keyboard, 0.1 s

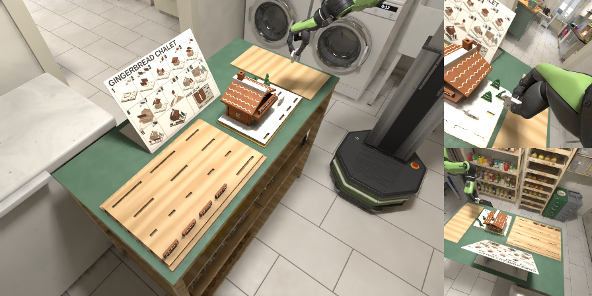R 276 614 961, -5 100 -8, -81 1 58, 4, tips 15 35 124, 24 54 125, 7 53 126, -10 43 56. Base. Camera 836, -1 78 62, 100 1 0

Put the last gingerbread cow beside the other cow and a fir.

> a5 f4 x4
